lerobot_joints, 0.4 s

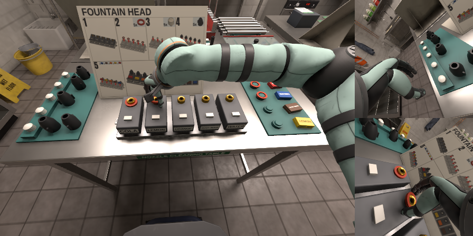R joints 107 42 -76 102 87 -75 76, 550 47 73, 0 0 -100, 81 59 0, 47, tips 13 9 105, 17 68 105, 3 69 106. L joints 104 125 -84 118 106 -68 56, 462 483 142, 0 0 -100, -96 -26 0, 42, tips 12 -12 104, 18 -67 105, 4 -67 105. Torso joints 130. Base. Head -3 37. Camera 226 -3 404, 59 -5 -81, -6 -100 2
{"right_j1.pos": 107.1, "right_j2.pos": 41.7, "right_j3.pos": -76.3, "right_j4.pos": 101.9, "right_j5.pos": 87.4, "right_j6.pos": -74.9, "right_j7.pos": 75.9, "right_grip.pos": 58, "right_thumb_x.pos": 12.5, "right_thumb_y.pos": 8.8, "right_thumb_z.pos": 104.9, "right_index_x.pos": 17.3, "right_index_y.pos": 68.4, "right_index_z.pos": 105.4, "right_middle_x.pos": 2.9, "right_middle_y.pos": 68.7, "right_middle_z.pos": 105.7, "left_j1.pos": 103.8, "left_j2.pos": 125.1, "left_j3.pos": -83.9, "left_j4.pos": 118.4, "left_j5.pos": 105.5, "left_j6.pos": -67.8, "left_j7.pos": 56.0, "left_grip.pos": 52, "left_thumb_x.pos": 12.3, "left_thumb_y.pos": -12.2, "left_thumb_z.pos": 104.0, "left_index_x.pos": 17.7, "left_index_y.pos": -66.9, "left_index_z.pos": 105.2, "left_middle_x.pos": 3.5, "left_middle_y.pos": -67.1, "left_middle_z.pos": 104.8, "t1.pos": 130.0, "forward.pos": 0.0, "left.pos": 0.0, "turn_left.pos": 0.0, "pan.pos": -3.4, "tilt.pos": 37.1}

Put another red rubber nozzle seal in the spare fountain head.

{"right_j1.pos": 107.1, "right_j2.pos": 41.7, "right_j3.pos": -76.3, "right_j4.pos": 101.9, "right_j5.pos": 87.4, "right_j6.pos": -74.9, "right_j7.pos": 75.9, "right_grip.pos": 73, "right_thumb_x.pos": 12.6, "right_thumb_y.pos": 3.0, "right_thumb_z.pos": 104.9, "right_index_x.pos": 17.3, "right_index_y.pos": 75.3, "right_index_z.pos": 105.3, "right_middle_x.pos": 3.9, "right_middle_y.pos": 75.3, "right_middle_z.pos": 105.7, "left_j1.pos": 103.8, "left_j2.pos": 125.2, "left_j3.pos": -83.9, "left_j4.pos": 118.4, "left_j5.pos": 105.5, "left_j6.pos": -67.8, "left_j7.pos": 56.0, "left_grip.pos": 52, "left_thumb_x.pos": 12.2, "left_thumb_y.pos": -11.9, "left_thumb_z.pos": 104.0, "left_index_x.pos": 17.7, "left_index_y.pos": -67.1, "left_index_z.pos": 105.2, "left_middle_x.pos": 3.5, "left_middle_y.pos": -67.1, "left_middle_z.pos": 104.8, "t1.pos": 130.0, "forward.pos": 0.0, "left.pos": 0.0, "turn_left.pos": 0.0, "pan.pos": -3.4, "tilt.pos": 37.1}
